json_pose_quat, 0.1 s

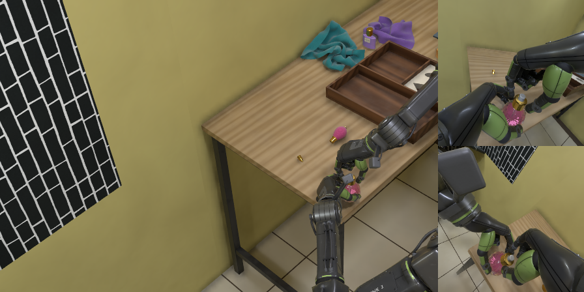R 479 28 80, 0 0 -100, 92 39 0, 17, tips 15 24 125, 16 69 126, 7 43 74, -9 40 66, -21 39 59. L 478 34 34, -13 -78 -62, -99 17 0, 49, tips 16 -14 124, 25 -77 125, 6 -79 125, -10 -43 56, -22 -42 51. Base. Camera -341 1044 1484, 59 -42 -69, -66 -74 -12
{"right": {"position": [0.479, 0.028, 0.080], "rotation": [0.000, 0.552, 0.834, -0.001], "gripper": 0.017, "thumb": [0.015, 0.024, 0.125], "index": [0.016, 0.069, 0.126], "middle": [0.007, 0.043, 0.074], "ring": [-0.009, 0.040, 0.066], "little": [-0.021, 0.039, 0.059]}, "left": {"position": [0.478, 0.034, 0.034], "rotation": [0.334, 0.580, -0.687, 0.283], "gripper": 0.049, "thumb": [0.016, -0.014, 0.124], "index": [0.025, -0.077, 0.125], "middle": [0.006, -0.079, 0.125], "ring": [-0.010, -0.043, 0.056], "little": [-0.022, -0.042, 0.051]}, "base": [0.000, 0.000, 0.000]}

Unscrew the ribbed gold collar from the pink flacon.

{"right": {"rotation": [0.000, 0.636, 0.771, -0.002]}, "left": {"gripper": 0.034, "thumb": [0.018, -0.043, 0.118], "index": [0.024, -0.065, 0.123], "middle": [0.005, -0.065, 0.122], "little": [-0.021, -0.041, 0.052]}}
